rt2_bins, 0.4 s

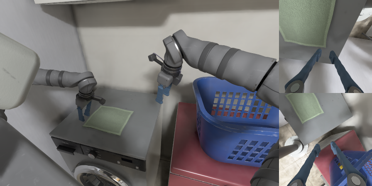R 559 -9 274, 24 26 -93, 97 -14 21, 40. L 412 405 95, -8 32 -94, -97 -24 0, 30. Camera 73 -205 620, 71 46 -53, 52 -85 -5

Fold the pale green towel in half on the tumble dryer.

0 101 186 85 144 142 155 184 127 131 107 128 128 128 193
